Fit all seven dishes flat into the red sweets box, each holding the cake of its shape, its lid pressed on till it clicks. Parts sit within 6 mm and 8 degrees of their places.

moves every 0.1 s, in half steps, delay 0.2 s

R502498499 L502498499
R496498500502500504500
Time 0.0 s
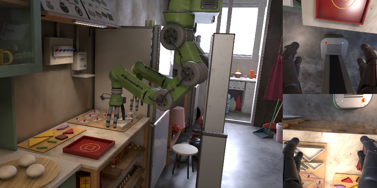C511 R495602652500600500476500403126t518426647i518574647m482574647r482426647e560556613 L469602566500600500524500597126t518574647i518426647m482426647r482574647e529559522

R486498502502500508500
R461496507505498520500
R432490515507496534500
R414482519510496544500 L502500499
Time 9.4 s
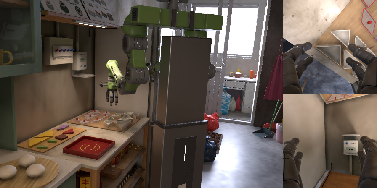C511 R493558717425536556440500420126t518426647i518574647m482574647r482426647e580575629 L451605678500600499465500594077t518546646i518453647m482453647r482547647e480564611

R501542497e498544501 L502542499e500544500
R502542499e498544501 L502542499e499544503
R502542499e498544501 L501542497e500544500
R501542497e498544501 L499542498e500544500
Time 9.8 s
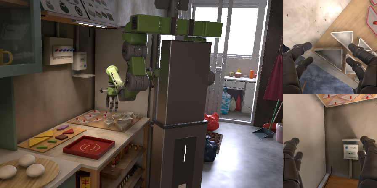C511 R493567716425535556440500420126t518426647i518574647m482574647r482426647e581585629 L451613678500600500465500594077t518546646i518453647m482453647r482547647e480573611

R501542497e500544500 L501544497e498544501
R501542497e498544501 L502542499e500542500
R501540497e499544503 L502540499e499542503
R502532499e495542504 L502532499e499538503
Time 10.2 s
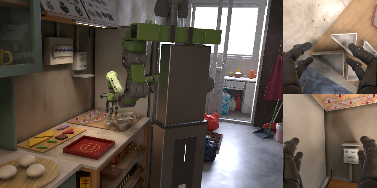C511 R493578716425535556440500420126t518426647i518574647m482574647r482426647e581594629 L451624678500600499465500594077t518546646i518453647m482453647r482547647e480583611

R502524499e496534506 L501522497e499530503
L499510498
hold
hold
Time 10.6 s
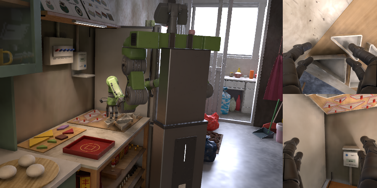C511 R493585717425535556440500420126t518426647i518574647m482574647r482426647e580603629 L451632678500600499465500594077t518546646i518453647m482453647r482547647e480591611

R501502497
hold
Rt500502500i500499500m500499500r500501500 Lt500498500i500502500m500502500r500498500
R503508496498500496500t500507500i500493500m500493500r500507500 L494500492500494500500t500492500i500507500m500507500r500493500
R508518494494500492500t500512500i500488500m500488500r500512500 L482500484500484500500t500487500i500512500m500512500r500488500
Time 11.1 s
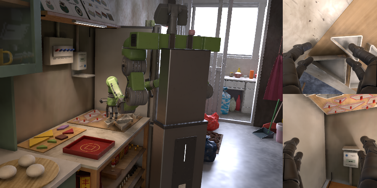C511 R493585716425535556440500420126t518426647i518574647m482574647r482426647e580603629 L450632678500600500465500594077t518546646i518453647m482453647r482547647e480592611

R517542485485500483500t500511500i500489500m500489500r500511500e500500500 L457500465500464500500t500488500i500512500m500512500r500488500e493498486
R529566477477500471500t500508499i500489499m500489499r500510499e498504501 L430502447500442500500t500489500i500512500m500512500r500488500e488498479
R541578470473500462500t500506500i500489500m500489500r500511500 L413502433500430500500
R549582463471500458500t500505500i500489500m500489500r500511500e499496503 L406502427500426500500t500493499i500511498m500511498r500489498e481500483
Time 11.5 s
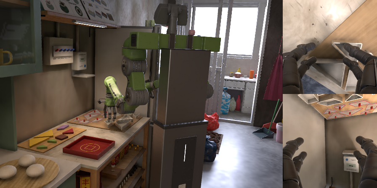C511 R495591715428544554440500420109t518438647i518562647m482562647r482438647e580603629 L446632675500600499452500588055t518535646i518463647m482463647r482537647e479592609

R557576457470500459500t500506500i500488500m500488500r500512500e497500504 L410502423498422501500t500500501i500501500m500501500r500499500e481498483
R562570453469500457500t500507500i500489500m500489500r500511500e495504504 L415502419499422503500t500499500i500501500m500501500r500499500e481502483
R569562450469500457500t500508500i500489500m500489500r500511500 L419502412499422503500t500488496i500517495m500517495r500483495
R573552448469500457500t500508500i500495500m500495500r500505500 L423502408498422501500t500499500i500500501m500500501r500500501
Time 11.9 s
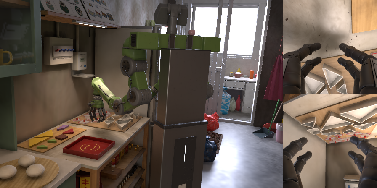C511 R504607708442569544440500420091t518444647i518551647m482551647r482449647e581603629 L428633662501600500417501555037t518527646i518473646m482473646r482527646e475592605

R575544444467500458500t500509500i500495500m500495500r500505500e498486501 L428502404498422501500t500497500i500505500m500505500r500495500e481498483
R578536441467500458500t500509500 L430500403498422501500t500505502i500493502m500493502r500507502
R579526443470500459500t500503500i500489499m500489499r500511499 L431502402498422501500t500502501
R575518444472500460500i500499500m500499500r500501500 L432502404499424503500
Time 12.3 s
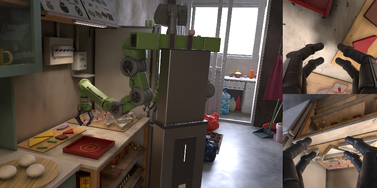C511 R521621695470593522440500420068t518455647i518540647m482540647r482460647e581601628 L409633640501600501400501492029t518523646i518478646m482478646r482522646e471592601

R557510457479500470500t500502500 L431500402497424504500
R536502474486500480500 L431500402498422501500
R518500487491500491500 L431502402498422501500
L432502404498422501500
